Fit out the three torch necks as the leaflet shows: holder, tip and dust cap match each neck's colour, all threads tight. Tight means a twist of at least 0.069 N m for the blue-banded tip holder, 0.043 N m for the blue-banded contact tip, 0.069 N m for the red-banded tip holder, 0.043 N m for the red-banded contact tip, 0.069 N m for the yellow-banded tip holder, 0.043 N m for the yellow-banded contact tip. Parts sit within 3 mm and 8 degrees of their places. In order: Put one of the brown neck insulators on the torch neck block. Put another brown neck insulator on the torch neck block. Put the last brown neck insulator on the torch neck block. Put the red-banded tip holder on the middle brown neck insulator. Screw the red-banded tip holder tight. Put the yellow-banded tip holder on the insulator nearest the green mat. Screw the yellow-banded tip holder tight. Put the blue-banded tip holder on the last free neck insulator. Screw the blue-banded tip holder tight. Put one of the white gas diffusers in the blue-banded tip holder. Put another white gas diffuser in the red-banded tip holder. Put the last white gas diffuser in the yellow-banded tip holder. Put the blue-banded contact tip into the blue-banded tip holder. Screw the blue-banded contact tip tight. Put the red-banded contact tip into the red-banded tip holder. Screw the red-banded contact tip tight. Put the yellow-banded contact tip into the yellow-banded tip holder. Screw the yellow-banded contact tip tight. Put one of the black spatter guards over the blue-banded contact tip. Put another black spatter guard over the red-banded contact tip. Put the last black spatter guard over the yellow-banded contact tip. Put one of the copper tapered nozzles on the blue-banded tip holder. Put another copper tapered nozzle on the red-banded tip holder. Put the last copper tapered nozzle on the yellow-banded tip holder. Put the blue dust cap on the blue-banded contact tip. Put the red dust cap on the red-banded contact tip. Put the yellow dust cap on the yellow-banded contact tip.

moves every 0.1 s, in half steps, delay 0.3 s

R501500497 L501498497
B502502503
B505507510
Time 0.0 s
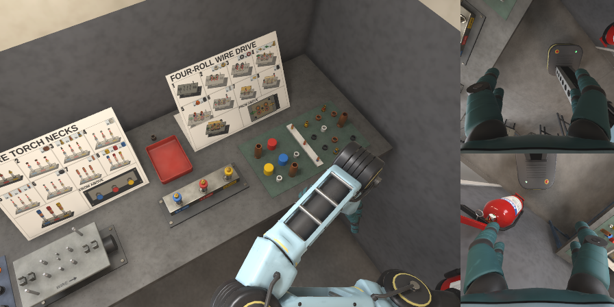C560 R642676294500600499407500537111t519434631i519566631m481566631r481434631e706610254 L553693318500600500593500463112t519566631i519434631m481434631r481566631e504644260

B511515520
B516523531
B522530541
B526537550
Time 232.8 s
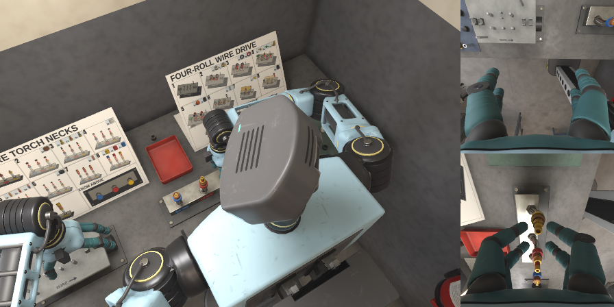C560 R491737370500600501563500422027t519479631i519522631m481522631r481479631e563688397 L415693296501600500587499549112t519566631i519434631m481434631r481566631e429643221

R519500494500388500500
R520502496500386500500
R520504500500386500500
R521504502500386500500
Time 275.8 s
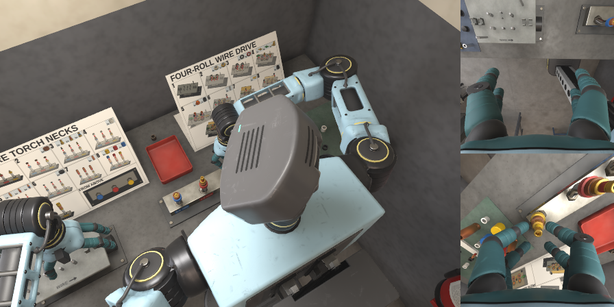C560 R496740378501600500400501509020t519482631i519518631m481518631r481482631e568673401 L415693296501600500587499549112t519566631i519434631m481434631r481566631e429643221

Rt500504500i500501500m500496501r500505500
Rt500499500r500505500
Rm500496500r500505500
Rm500495500r500505500
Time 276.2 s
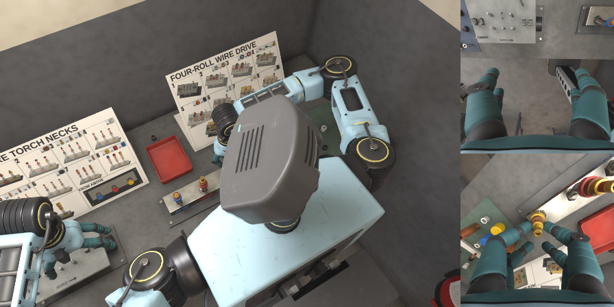C560 R496740378501600500400501509014t519485631i519516631m481514631r481488631e568673401 L415693296501600500587499549112t519566631i519434631m481434631r481566631e429643221

Rm500495500r500505500
Rm500495500
Ri500498500m500499500r500501500
Rt500509497i500485494m500487493r500513493
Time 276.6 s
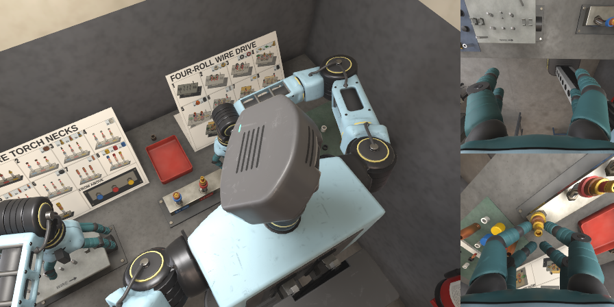C560 R496740378501600500400501509017t519484631i519518631m481510631r481493631e568673401 L415693296501600500587499549112t519566631i519434631m481434631r481566631e429643221

Rt500504500i500495499m500496499r500502499
Rt499500500i500498499m500497499
Rt500507497i500486494m500486493r500514493
Rt500516492i500473487m500474484r500526484
R504500500500504500500t500521488i500466480m500468477r500533476
R508498499500524500500t500520490r500532477
R511498495500548500500i500468481m500469478
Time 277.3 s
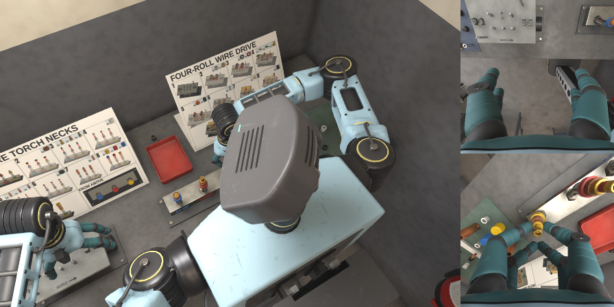C560 R496740378501600500400501509011t519487630i519515631m481506631r481496631e568673401 L415693296501600500587499549112t519566631i519434631m481434631r481566631e429643221

R514498492500568500500t500516492i500471483m500472481r500528480
R516498491500578500500t500518491i500469482m500470480r500530479e509502500
R513498490500580500500i500468481m500469478r500531477e509502500
R512498488500580500500e509502500
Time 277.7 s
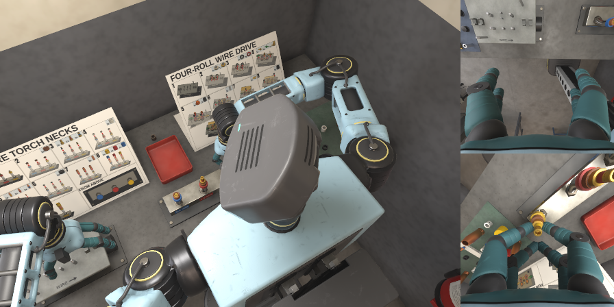C560 R497740378501600500404501529009t518488629i519514630m481506630r481496631e569673401 L415693296501600500587499549112t519566631i519434631m481434631r481566631e429643221

R511498486500580500500
R509498485500582500500
R507498486498582501500
R506498484499582503500
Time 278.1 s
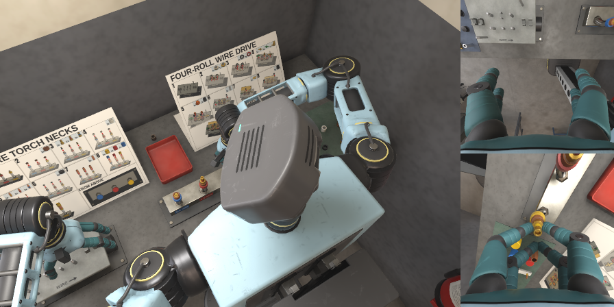C560 R499740376501600500426500568009t518488629i519514630m481506630r481496631e570674401 L415693296501600500587499549112t519566631i519434631m481434631r481566631e429643221

R504498483501582502500
R502498484500580500500
R499498483500580500500
R497498484500580500500
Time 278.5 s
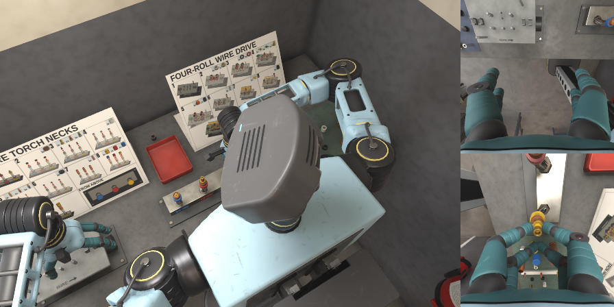C560 R500740374500600500464500593009t518488629i519514630m481506630r481496631e571676400 L415693296500600500587500549112t519566631i519434631m481434631r481566631e429643221

R495498485501582502500
R494498485501582502500
R492498486501582502500
R491498489500582500500
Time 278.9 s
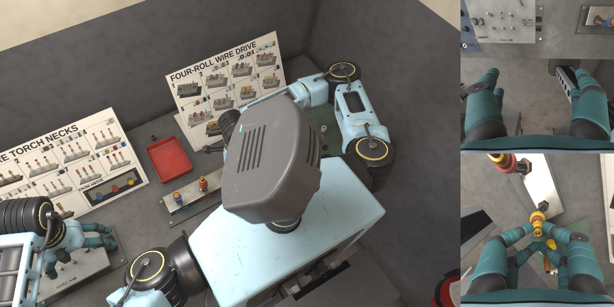C560 R500740372500600500513500599009t518488629i519514630m481506630r481496631e571678400 L415693296500600500587500549112t519566631i519434631m481434631r481566631e429643221

R489498490498582501500i499468480
R487498490500582500500i499468480
R488498492501580502500i499468480
R487498495501580502500i499468480
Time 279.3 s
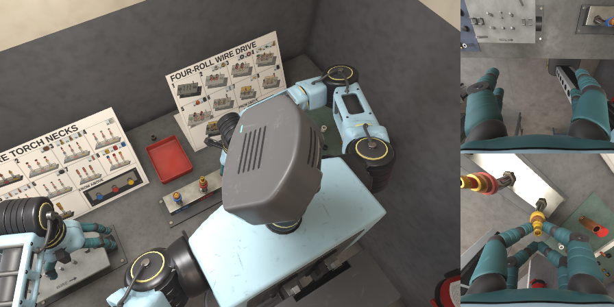C560 R499740370500600500551500586009t518488629i519514630m481506630r481496631e569680399 L415693296500600500587500549112t519566631i519434631m481434631r481566631e429643221

R486498498501580502500i498468480
R486498498501582502500i498468480
R485498500501582502500i498468480
R486498502501582502500i498468480
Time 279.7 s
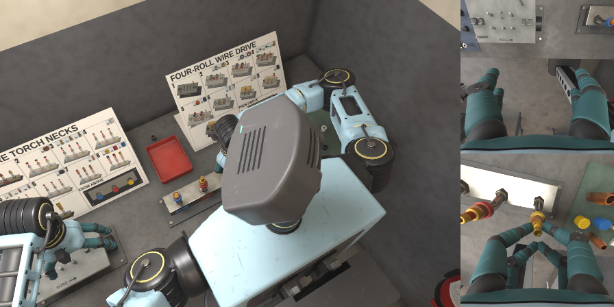C560 R498740368500600500586500551009t518488629i519514630m481506630r481496631e568683399 L415693296500600500587499549112t519566631i519434631m481434631r481566631e429643221

R486498504501582502500t501518491i498468480
R485496505502582499500i498468480e486506498
R486496508502582499500i498468480
R487498510500582500500i498468480
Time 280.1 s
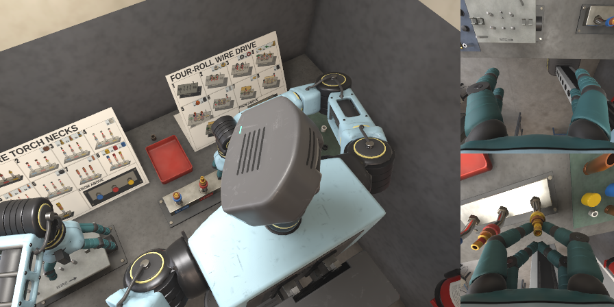C560 R495740368500600500600500508009t518488629i519514630m481506630r481496631e566685398 L415693296501600500587499549112t519566631i519434631m481434631r481566631e429643221

R488498512501582502500i498468480
R489498514503582501500i498468480
R489496516503582501500i498468480
R492496517503582501500i498468480
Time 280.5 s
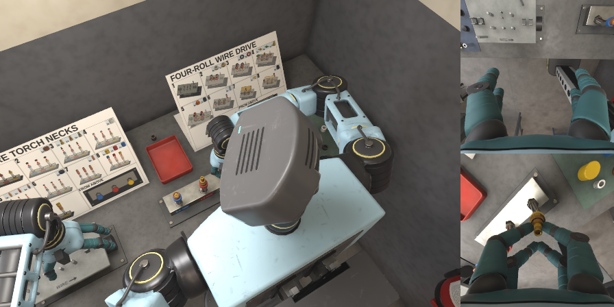C560 R493740368500600500593500463009t518488629i519514630m481506630r481496631e564687397 L415693296501600500587499549112t519566631i519434631m481434631r481566631e429643221

R492498517503582501500i497468480
R495498518502580499500i497468480
R497498519502580499500i497468480
R499496518500580500500i497468480
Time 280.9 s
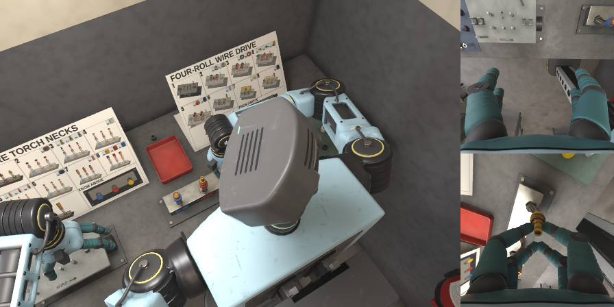C560 R491740369500600500571500430009t518488629i519514630m481506630r481496631e563689396 L415693296501600500587499549112t519566631i519434631m481434631r481566631e429643221

R500496520501582502500i497468480
R502498519503582501500i497467480
R504498518502582499500i497467480
R507496516502580499500i497467480
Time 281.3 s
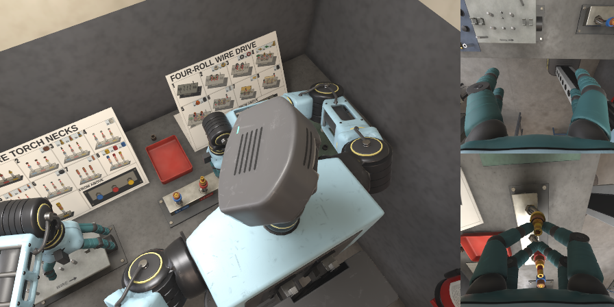C560 R490740372500600500528500404009t518488629i519514630m481506630r481496631e563691395 L415693296501600500587499549112t519566631i519434631m481434631r481566631e429643221

R507496516500580500500i497467480
R510496517500580500500i497467479
R511496515502582499500i497467479
R515496513502582499500i497467479
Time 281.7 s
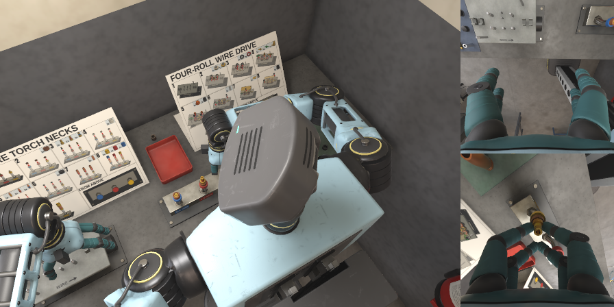C560 R490740374500600500489500401009t518488629i519514630m481506630r481496631e564693394 L415693296501600500587499549112t519566631i519434631m481434631r481566631e429643221

R516496512502582499500i497467479
R517496510500576500500i497467479
R516498506499556498500i497467479
Ri497467479
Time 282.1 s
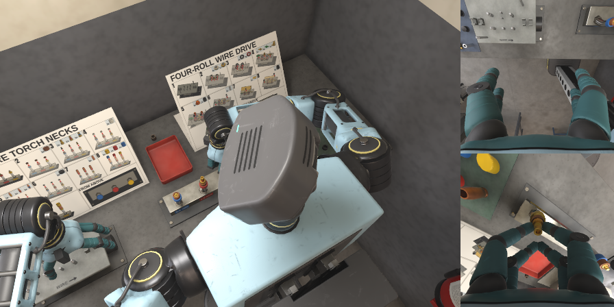C560 R491740376500600500446500416009t518488629i519514630m481506630r481496631e565695393 L415693296501600500587499549112t519566631i519434631m481434631r481566631e429643221

R509498500i497467479
Ri497467479
Ri497467479
R505498498500500500500t501516492i496467479
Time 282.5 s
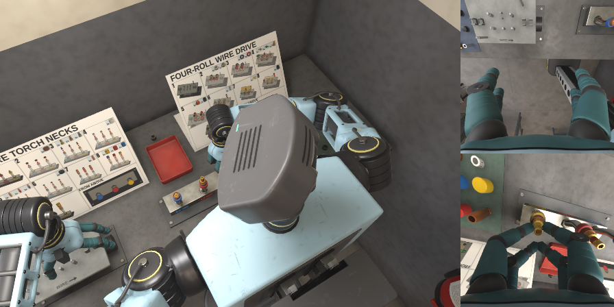C560 R492740377500600500427500431009t518489629i519514631m481506630r481496631e566697393 L415693296501600500587499549112t519566631i519434631m481434631r481566631e429643221

Ri496467479
Ri496468479
R507498497500498500500i496468480
Ri496468480
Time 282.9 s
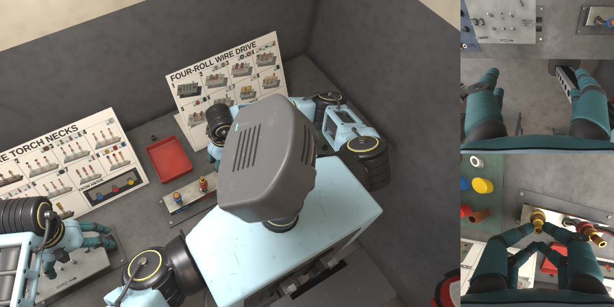C560 R491740377500600500427500432007t518489629i519513630m481506630r481496631e566697393 L415693296501600500587499549112t519566631i519434631m481434631r481566631e429643221

Ri496469480
R504498498500500500500i496469480
Ri496469480
Ri496469480
Ri496470481
Rt501516492i496470481
Rt501512495i498478489m500477486r500523486
